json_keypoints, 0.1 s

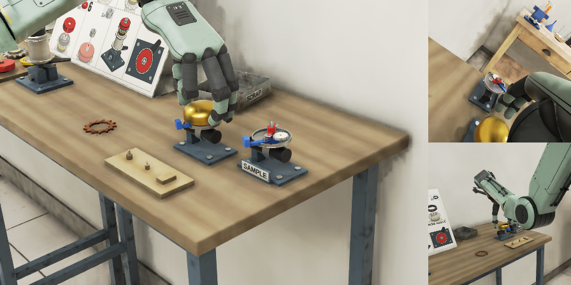R 557 -336 81, 0 0 -100, -29 -96 0, 75, tips 19 9 149, 31 103 150, 8 103 150, -13 48 79. Camera -194 -957 484, 70 56 -43, 61 -79 -5
{"arm": {"points": [557.2, -336.0, 200.5, 571.1, -290.8, 80.4, 543.6, -381.7, 80.6], "thumb": [19.2, 8.9, 148.6], "index": [31.1, 102.9, 149.9], "middle": [8.1, 103.2, 149.9], "ring": [-13.3, 48.0, 79.4]}}

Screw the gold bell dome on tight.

{"arm": {"points": [555.9, -335.0, 217.5, 569.7, -289.7, 97.4, 542.1, -380.7, 97.6], "thumb": [19.4, 9.0, 148.7], "index": [31.1, 103.1, 149.9], "middle": [8.1, 103.4, 149.9], "ring": [-13.3, 48.6, 79.0]}}
